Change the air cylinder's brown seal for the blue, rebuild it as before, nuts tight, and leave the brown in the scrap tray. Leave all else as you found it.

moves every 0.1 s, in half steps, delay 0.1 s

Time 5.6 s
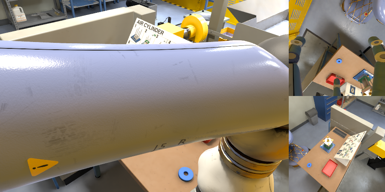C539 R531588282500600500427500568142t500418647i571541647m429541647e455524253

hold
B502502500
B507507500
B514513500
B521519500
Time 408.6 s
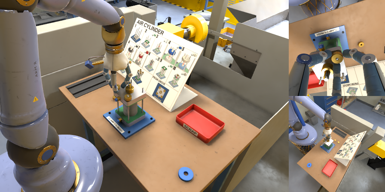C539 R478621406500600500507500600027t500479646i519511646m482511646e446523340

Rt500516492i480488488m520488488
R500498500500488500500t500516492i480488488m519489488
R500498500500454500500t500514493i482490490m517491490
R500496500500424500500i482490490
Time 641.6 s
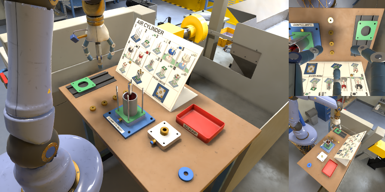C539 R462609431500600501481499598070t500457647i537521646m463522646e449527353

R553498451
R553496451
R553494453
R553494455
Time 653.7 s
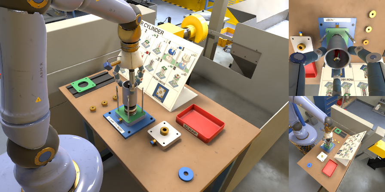C539 R491619405500600500481500598053t500465647i532518648m472516648e450524342

R500490500
R500490500
R500490500
hold
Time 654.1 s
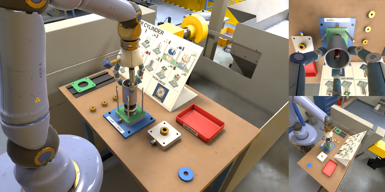C539 R491617405500600500481500598053t500465647i532518648m472516648e450524342

hold
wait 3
Rt500511498m510494497
Rt500516497i489494497m511493497
Rt500517497
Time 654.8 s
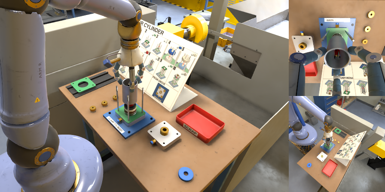C539 R491616405500600500481500598052t500466648i532518648m472516648e450524342

Rt500519495
Rt500521493i489491497m511491496
Rt500521492
hold
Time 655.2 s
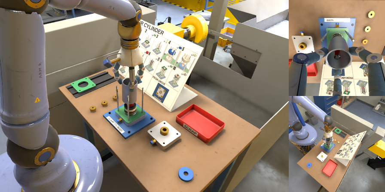C539 R491616405500600500481500598052t500471648i533522649m472519649e450524342

hold
hold
R500490500
R502480500
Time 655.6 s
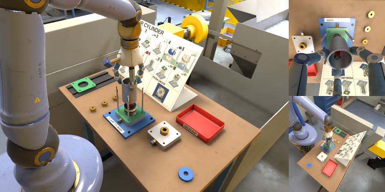C539 R491616405500600500481500598051t500473647i533522649m472519649e449524342

R500474498
R500470498
R500466500
R500462500
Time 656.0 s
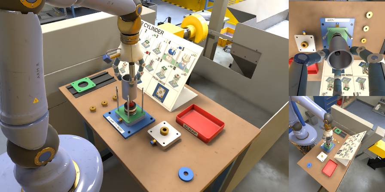C539 R491610405500600500481500598051t500473647i534522649m472519649e448524340

R500460500
R500460500
R500456500
R498452500
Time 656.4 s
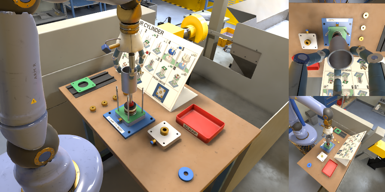C539 R491602405500600500481500598051t500473647i534522649m472519649e447523339

R496448502
R491448507
R480466522
R470488537
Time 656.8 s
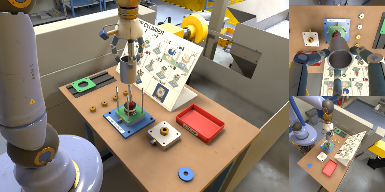C539 R490591406500600500481500598051t500473647i534522649m472519649e446523338

R465500545
R461504542
R459502544
R459502548
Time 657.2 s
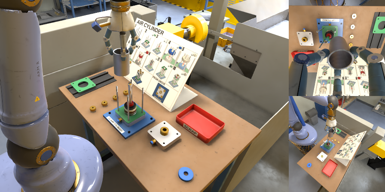C539 R482591416500600500481500598051t500473647i534522649m472519649e447524343

R458504550
R456506550
R457512548
R459518546
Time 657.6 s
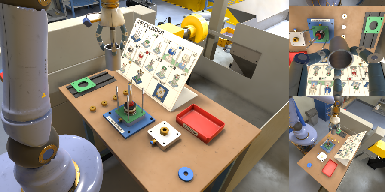C539 R472592427500600499481501598051t500473647i534522649m472519649e449526350

R463524544
R465530543
R468536539
R470540535
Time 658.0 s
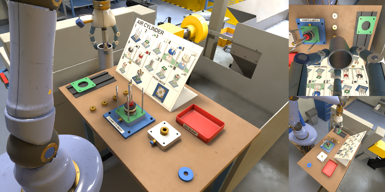C539 R464598437500600499481501598051t500473647i534522649m472519649e450529358

R471542531
R473544527
R482548522
R488552517
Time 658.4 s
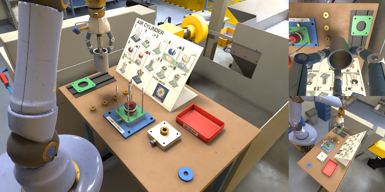C539 R458608443500600499481501598051t500473647i534522649m472519649e451532365

R493552509
R496550504
R500548500
R502548498
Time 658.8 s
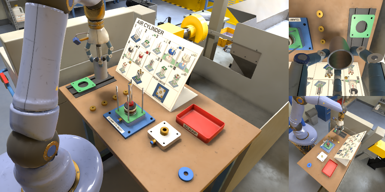C539 R457620445500600500481500598051t500474647i534522649m472519649e452534368

R502544498
R502542498
R500538498
R500534498
